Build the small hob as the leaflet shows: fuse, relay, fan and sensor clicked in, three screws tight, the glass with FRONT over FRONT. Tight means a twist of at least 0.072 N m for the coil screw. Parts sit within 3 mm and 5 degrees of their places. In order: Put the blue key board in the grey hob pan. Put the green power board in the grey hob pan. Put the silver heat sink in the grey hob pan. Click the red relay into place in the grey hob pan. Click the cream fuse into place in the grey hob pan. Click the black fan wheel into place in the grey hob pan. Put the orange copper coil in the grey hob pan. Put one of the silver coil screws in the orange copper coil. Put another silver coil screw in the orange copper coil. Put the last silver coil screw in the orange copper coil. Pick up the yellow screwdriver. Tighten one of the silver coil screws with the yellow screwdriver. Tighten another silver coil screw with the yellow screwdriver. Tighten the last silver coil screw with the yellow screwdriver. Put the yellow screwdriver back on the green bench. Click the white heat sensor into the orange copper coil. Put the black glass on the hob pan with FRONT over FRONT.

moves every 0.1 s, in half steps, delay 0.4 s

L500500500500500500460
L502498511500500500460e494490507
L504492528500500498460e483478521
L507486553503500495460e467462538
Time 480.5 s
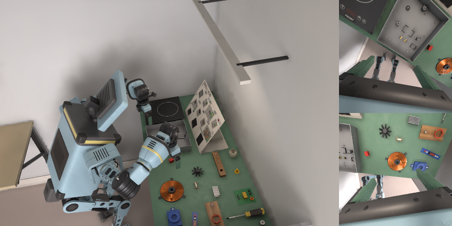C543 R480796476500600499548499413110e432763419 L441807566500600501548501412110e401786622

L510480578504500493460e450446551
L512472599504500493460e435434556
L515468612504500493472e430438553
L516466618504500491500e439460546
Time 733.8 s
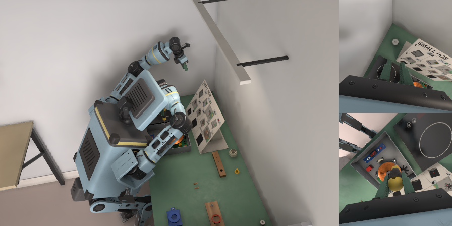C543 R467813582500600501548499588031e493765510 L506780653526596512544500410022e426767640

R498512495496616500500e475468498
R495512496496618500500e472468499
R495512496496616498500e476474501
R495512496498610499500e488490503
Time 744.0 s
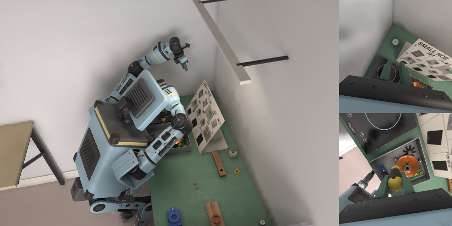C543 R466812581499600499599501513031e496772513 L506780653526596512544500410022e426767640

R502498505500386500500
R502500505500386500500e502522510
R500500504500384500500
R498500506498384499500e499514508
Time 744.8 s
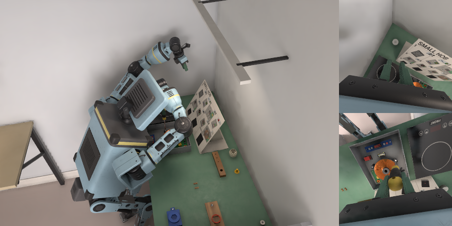C543 R467812583501600500471500596031e497781517 L506780653526596512544500410022e426767640

R497508503500432500500
R499514502500484500500e503494493
R503512497500544500500e504478486
R504506495500592500500e503474484
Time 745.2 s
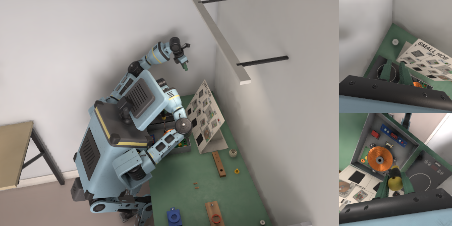C543 R467812583500600501409500542031e497785519 L506780653526596512544500410022e426767640

R506506496500614500500
R504508495498618499500e498478490
R504508495498618499500e498476490
R502508494498618499500e498478490
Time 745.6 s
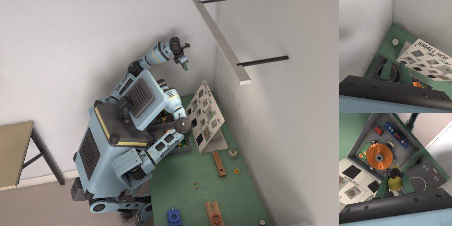C543 R467813583500600502421499562031e498782517 L506780653527596513544500410022e426767640

R502508494498618499500e498480490
R501508494498618499500e496478489
R501508494498618499500e495478491
R499508493498618499500e492474492
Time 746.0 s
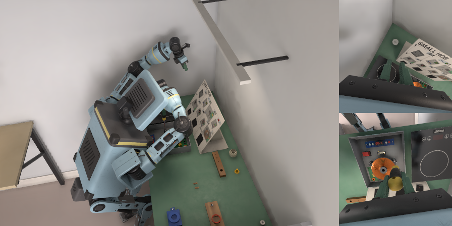C543 R467813582500600501497499600031e497777514 L506780653527596513544500410022e426767640

R498508495498618499500e491472492
R495506496499618502500e490474493
R496506498499618502500
R494506498499618502500e486472496
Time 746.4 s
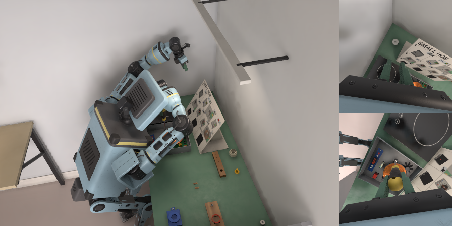C543 R467813581501600501574499567031e496771512 L506780653526596512544500410022e426767640

R496506500499618502500
R496506500499618502500e480468496
R497506501497618501500
R497506501497610501500
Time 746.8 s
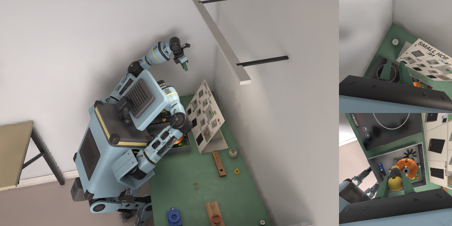C543 R466813581500600501599500486031e494765510 L506780653526596512544500410022e426767640

R498504499497570501500e485480500
hold
hold
hold
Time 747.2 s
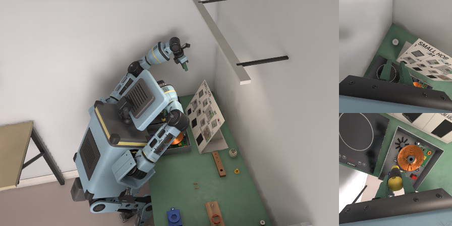C543 R465813582499600501555501416031e490759509 L506780653526596512544500410022e426767640

R498504499497536501500e511520509
R497504501497570501500e522540514
R499502502499584502500e518536514
R499502502499580502500e511526509
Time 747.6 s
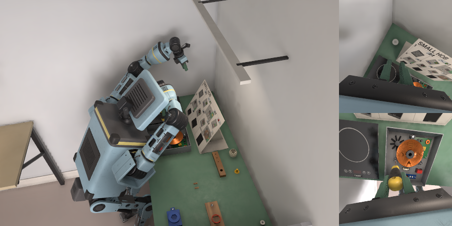C543 R465813582499600501545501411031e489757509 L506780653526596512544500410022e426767640

R500502500499550502500
hold
R498502499497504501500
R498502499
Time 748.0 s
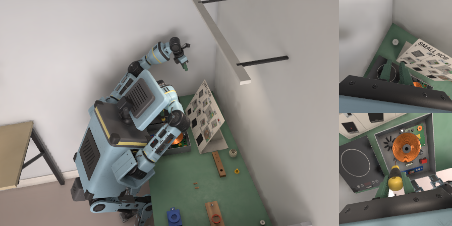C543 R465814583500600501491501400031e492764511 L506780653526596512544500410022e426767640

hold
R501502498497506501500
R500502500499534502500
R500504500499566502500
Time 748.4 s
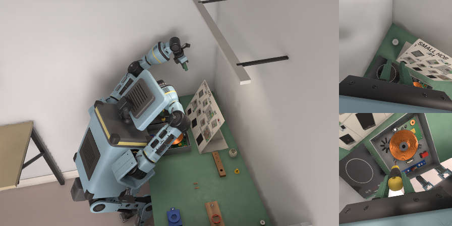C543 R465814583500600501484501401031e492764511 L506780653526596512544500410022e426767640

R501504503497580501500
R501504503497578501500
R500504500497550501500
hold
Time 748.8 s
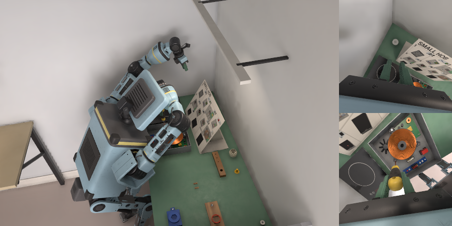C543 R465814583500600502459501409031e491762511 L506780653526596512544500410022e426767640

hold
hold
R501496498
R499488497497492501500
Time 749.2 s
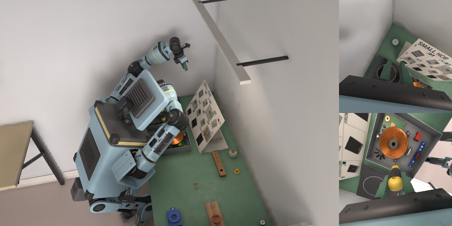C543 R465814584500600501429501430031e490760511 L506780653526596512544500410022e426767640

R497488497497452501500e503506503
R497494497498410499500e511518505
R497500497500390500500
R500500496499384502500e517530505
R502500496497384501500
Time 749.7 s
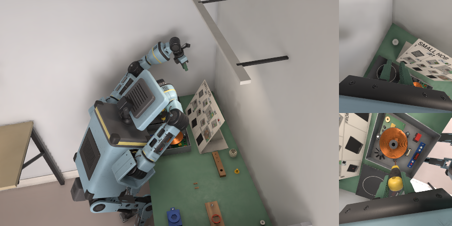C543 R465812583499600500441500420031e490760511 L506780653526596512544500410022e426767640

R500498496500386500500
R500498496500386500500e513528506
R504498495500384500500
R503500497498384499500e508524508
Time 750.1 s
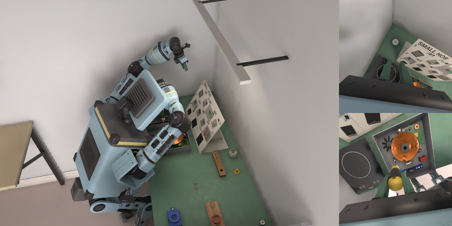C543 R465812582499600500521500402031e494767512 L506780653526596512544500410022e426767640

R503500497498384499500
R503500499498384499500
R504500500498386499500e506524507
R506500502498386499500
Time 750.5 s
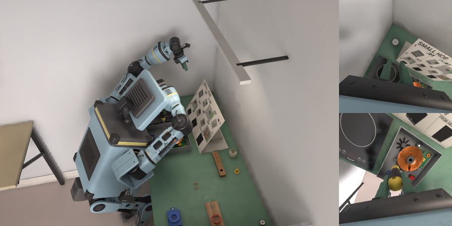C543 R466812581500600500588500453031e496773513 L506780653526596512544500410022e426767640

R506500502499384502500e503520508
R503500503499384502500
R503498503500384500500
R502498505501384498500e499512508
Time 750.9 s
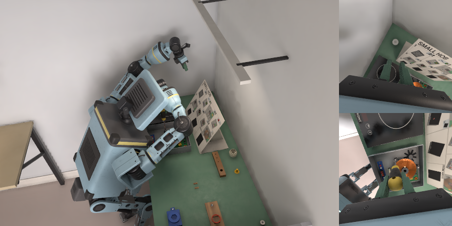C543 R467812581501600499593500537031e497779515 L506780653526596512544500410022e426767640

R502500505498386499500
R499500506498386499500
R498500506500384500500
R498500506500388500500e499504502
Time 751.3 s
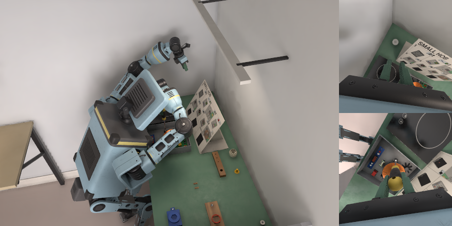C543 R467812582500600500531500595031e498783517 L506780653526596512544500410022e426767640

R498500504500396500500e497482497
R499506502500430500500
R500514500500474500500e503492493
R501514498500522500500e500460480
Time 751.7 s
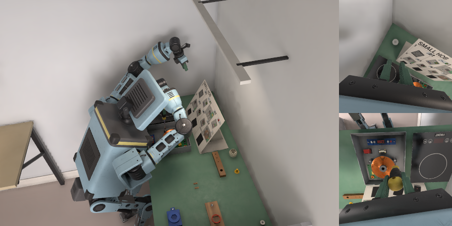C543 R467812583500600500449500586031e497786519 L506780653526596512544500410022e426767640

R503508497500562500500e497448477
R503508497500582500500e496464485
R503508497498582499500
R502508496498556499500
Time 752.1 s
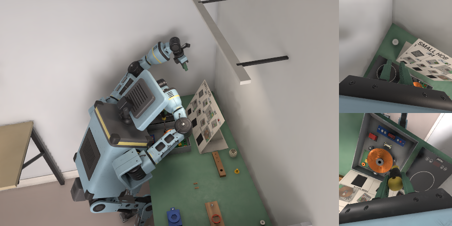C543 R467813583500600501430499572031e497780516 L506780653527596513544500410022e426767640

R501508498498524499500
hold
hold
R501498498499502497500
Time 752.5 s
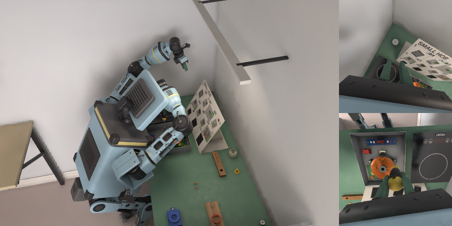C543 R467813583500600501475499597031e497775514 L506780653526596512544500410022e426767640

R501492498
R500496500
R501504503
R501510503
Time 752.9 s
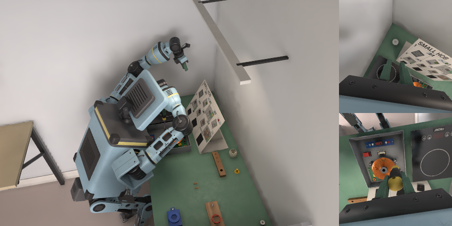C543 R467813583501600500478500597031e496774514 L506780653526596512544500410022e426767640

R502510501500506500500
R501506498500540500500
R502506496500578500500e498482490
R502504494501594498500
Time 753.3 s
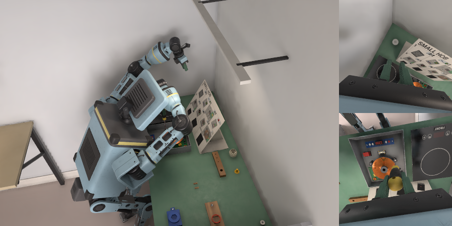C543 R467813583501600500478500598031e496775514 L506780653526596512544500410022e426767640

R500504496501592498500
R502504496500558500500
R503504499498522499500
hold
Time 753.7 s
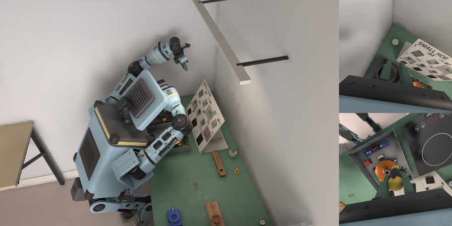C543 R467813582501600500525500597031e496772513 L506780653526596512544500410022e426767640

hold
R499506497499540497500e493484495
R500506496499580497500
R498506495498596499500e490476493
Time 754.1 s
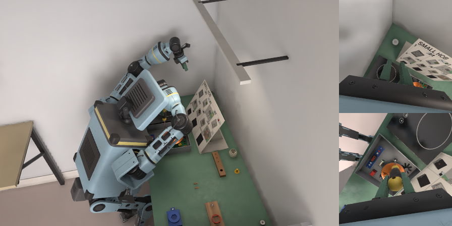C543 R467813582500600500549500587031e496771512 L506780653526596512544500410022e426767640

R500506496498592499500
R500504496498558499500
R501504498498522499500
R501504498
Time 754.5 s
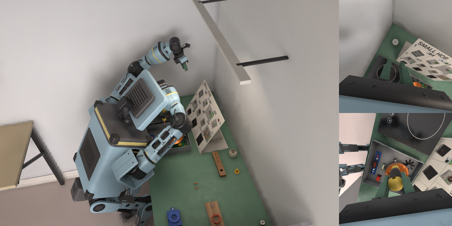C543 R467814582500600500583500555031e494767511 L506780653526596512544500410022e426767640

hold
R501504498496506498500
R499504497498540499500e489484500
R497504497498578499500e492488499
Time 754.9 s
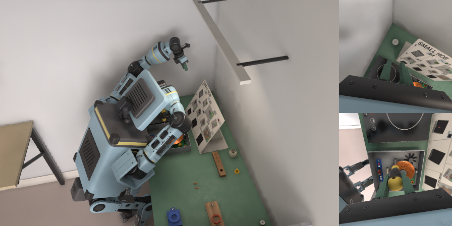C543 R467814581500600500595500532031e494765510 L506780653526596512544500410022e426767640

R497504497498596499500
R496504498498592499500e498500504
R499504497497560501500
hold
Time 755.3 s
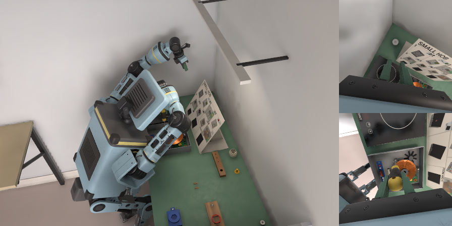C543 R466814581500600500600500504031e493763510 L506780653526596512544500410022e426767640

hold
hold
R501496498496496500500
R501486498496490498500
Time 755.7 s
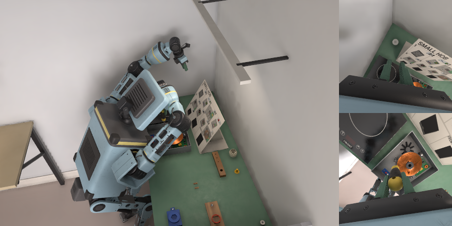C543 R466814581499600500592501462031e493763510 L506780653526596512544500410022e426767640

R502472496496492498500
R501462494
R507462483
R519468467
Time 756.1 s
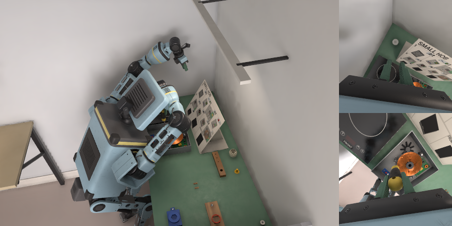C543 R466813581499600499594500465031e492763510 L506780653526596512544500410022e426767640

R532480440
R541492420e537496418
R547498409e537500407
R549496406499500502500e535506404
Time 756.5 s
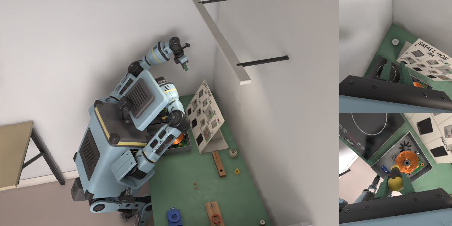C543 R468805577500600499594500466031e493760507 L506780653526596512544500410022e426767640

R549496406
R548496408
R549496406
R549496406e510518400
